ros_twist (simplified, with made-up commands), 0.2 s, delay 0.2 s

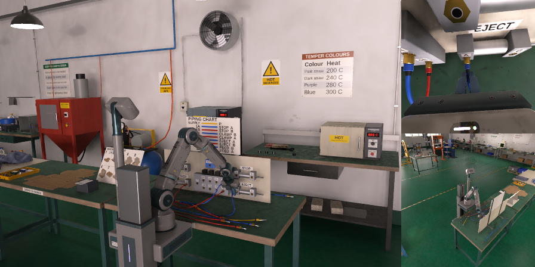R 611 -181 884, 50 0 -87, 0 -100 0, 7. Base. Camera -1316 -1062 1625, 85 50 -16, 50 -87 -3

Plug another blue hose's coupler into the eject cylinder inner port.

twist: {linear: {x: -0.022, y: -0.002, z: 0.001}, angular: {x: 0.00, y: 0.00, z: 0.00}}
gripper: {position: 0.006}
cmd_vel: {linear: {x: 0.000, y: 0.000}, angular: {z: 0.00}}
